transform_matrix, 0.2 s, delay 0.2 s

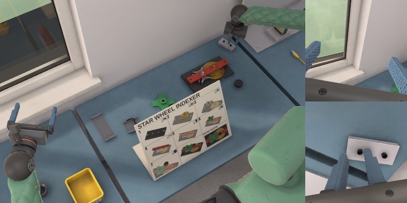R 855 -517 45, 0 1 -100, 76 65 0, 26. L 660 533 537, 82 -57 -7, -57 -81 -10, 110. Base. Camera -133 554 1647, 47 -27 -84, -52 -85 -1
right matrix: -0.655 0.756 0.001 0.855 0.756 0.655 0.006 -0.517 0.004 0.005 -1.000 0.045; gripper: 0.026
left matrix: 0.001 -0.572 0.820 0.660 -0.123 -0.814 -0.568 0.533 0.992 -0.100 -0.071 0.537; gripper: 0.110
base: 0.000 0.000 0.000

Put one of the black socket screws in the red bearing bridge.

right matrix: -0.655 0.756 0.003 0.860 0.756 0.655 -0.003 -0.513 -0.005 0.000 -1.000 0.034; gripper: 0.019
left matrix: 0.001 -0.573 0.820 0.661 -0.123 -0.814 -0.568 0.533 0.992 -0.100 -0.071 0.537
